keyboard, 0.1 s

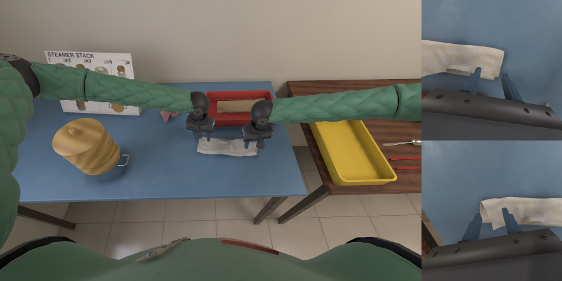R 182 685 447, 0 100 1, -99 1 -16, 46. L -38 687 490, 5 100 0, -97 5 22, 46. Base. Head 0 55. Camera 753, 0 82 57, 100 0 0

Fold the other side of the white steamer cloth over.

R> f2 e4 L> f1 q2
